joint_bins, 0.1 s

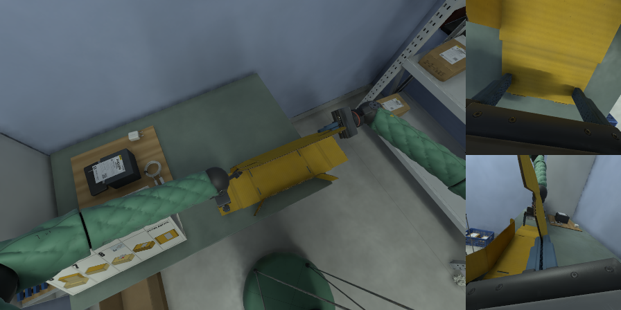R joints 0 40 -12 91 -49 78 -124, 612 -320 951, 4 100 0, 89 -3 45, 2. L joints 71 35 -118 106 61 -58 -9, 590 112 815, 0 -1 -100, -100 4 0, 108. Torso joints 913. Base. Camera 393 127 1655, 37 -14 -92, -43 -90 -3

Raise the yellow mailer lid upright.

124 127 131 131 125 129 114 1 128 128 128 128 128 128 128 252 128 128 128 128
